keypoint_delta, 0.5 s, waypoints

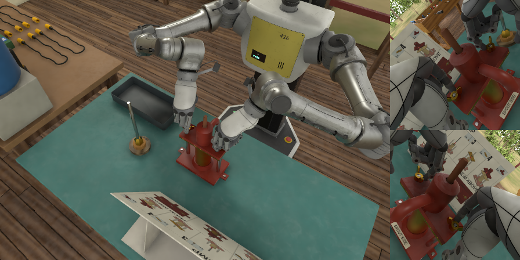R -14 707 580, 0 100 0, -19 0 -98, 35, tips 13 15 134, 16 85 136, 6 47 80, -11 43 72. L 106 707 494, 0 100 0, 87 0 49, 35, tips 13 -15 134, 16 -85 136, 6 -47 80, -11 -43 71. Base. Camera 878, 1 79 61, 100 -1 0

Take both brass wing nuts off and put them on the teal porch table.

R497502486497500487502500514t502512500i501495500m500501500r500500500 L489502492488500495510500507t502487500i501500499m500500500r501500501 B500500500
